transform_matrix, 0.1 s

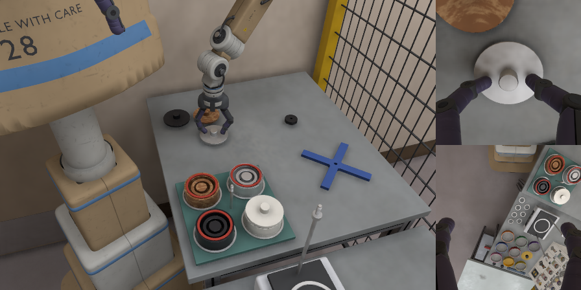R 282 -35 573, 0 0 -100, 0 100 0, 126, tips 0 -74 146, 0 74 147. L 12 389 30, -1 0 -100, 67 74 -1, 41, tips 0 29 146, 0 -28 146. Base. Camera 660 -111 740, -57 45 -69, 63 78 -1
right matrix: -1.000 0.000 -0.002 0.282 0.000 1.000 -0.002 -0.035 0.002 -0.002 -1.000 0.573; gripper: 0.126; thumb: 0.000 -0.074 0.146; index: 0.000 0.074 0.147
left matrix: -0.740 0.673 -0.007 0.012 0.673 0.740 -0.002 0.389 0.003 -0.006 -1.000 0.030; gripper: 0.041; thumb: 0.000 0.029 0.146; index: 0.000 -0.028 0.146
base: 0.000 0.000 0.000

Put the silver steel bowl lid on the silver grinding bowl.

right matrix: -1.000 0.000 -0.001 0.281 0.000 1.000 -0.001 -0.035 0.001 -0.001 -1.000 0.573
left matrix: -0.740 0.673 -0.007 0.012 0.673 0.740 -0.002 0.389 0.004 -0.006 -1.000 0.030; gripper: 0.030; thumb: 0.000 0.023 0.145; index: 0.000 -0.023 0.146
